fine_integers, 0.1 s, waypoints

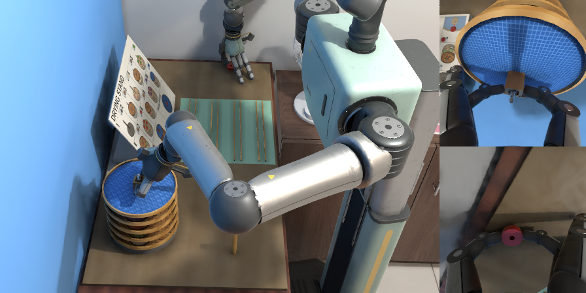R 197 -727 17, 0 0 -100, -46 89 0, 30, tips 0 -26 129, 23 101 131, 0 22 131, -23 98 133. L 579 -20 214, 45 -29 -85, 32 94 -15, 29, tips 0 26 129, 23 -88 141, 0 -20 130, -23 -87 141. Camera 559 983 1332, -13 -69 -71, -99 16 2
19732,-72713,1691,-7381,30522,25,2957,0,-2556,12928,2303,10100,13068,0,2171,13101,-2303,9805,13314,57943,-1989,21377,3719,25868,-3111,2890,0,2625,12899,2303,-8802,14058,0,-2035,13004,-2303,-8735,14080

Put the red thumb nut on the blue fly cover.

19842,-72490,2354,-7401,30577,33,1464,0,-2453,12750,2303,10001,13168,0,1672,12793,-2303,10006,13214,57224,-1342,22164,3724,25938,-3109,3852,0,3274,12908,2303,-8985,13963,0,-2671,13020,-2303,-9028,13888
